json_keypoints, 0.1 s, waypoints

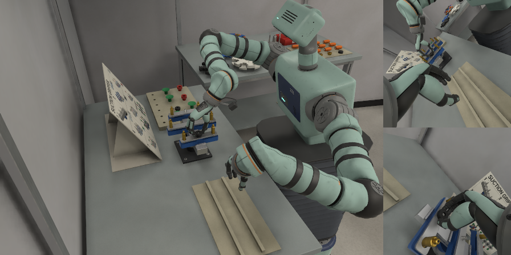R 498 90 127, 1 0 -100, 99 14 1, 18, tips 12 24 104, 18 56 106, 4 54 105. L 442 356 139, 0 0 -100, -13 99 0, 36, tips 13 -15 104, 18 -64 105, 3 -63 105. Base. Camera 656 911 750, -13 -80 -58, -98 18 -3
{"right": {"points": [497.2, 89.9, 246.7, 479.0, 87.1, 126.6, 516.9, 92.4, 126.8], "thumb": [12.1, 24.1, 104.3], "index": [17.9, 55.9, 105.5], "middle": [3.7, 54.0, 105.0]}, "left": {"points": [441.3, 356.6, 259.3, 438.3, 384.1, 139.3, 445.5, 328.8, 139.3], "thumb": [12.7, -15.0, 104.3], "index": [17.9, -63.5, 105.1], "middle": [3.1, -63.2, 105.0]}, "base": [0.0, 0.0, 0.000]}

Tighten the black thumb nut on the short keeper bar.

{"right": {"points": [497.2, 89.8, 247.4, 485.9, 88.1, 127.3, 509.9, 91.0, 127.4], "thumb": [14.3, 42.4, 97.5], "index": [17.0, 41.9, 100.7], "middle": [3.8, 48.4, 102.3]}, "left": {"points": [441.0, 355.8, 260.1, 438.1, 383.1, 140.1, 445.2, 328.6, 140.1], "thumb": [12.9, -14.8, 104.3]}, "base": [0.3, -0.7, 0.001]}
